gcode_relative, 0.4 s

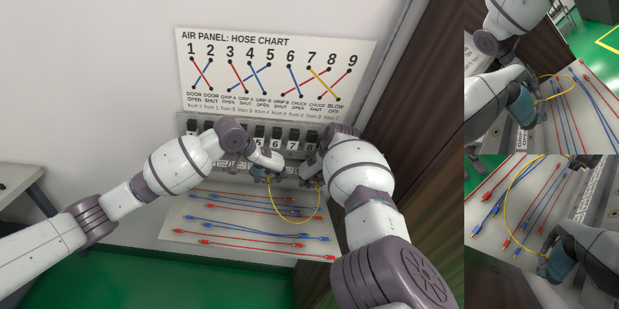R 959 -142 101, 35 -39 -85, -22 85 -48, 0, tips 25 44 133, 27 71 136, 9 56 79. L 807 17 172, 22 -2 -98, -49 86 -13, 0, tips 24 -44 134, 27 -72 135, 9 -56 80. Base. Camera 276 -102 708, 70 35 -63, 48 -88 4

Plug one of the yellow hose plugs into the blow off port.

T1 G91 G1 X4.2 Y4.8 Z3.7 A1.9 B-3.8 C2.3 S0.0
T1 M100 (thumb) 1.8 11.7 -5.9
T1 M100 (index) 1.8 -10.9 -6.9
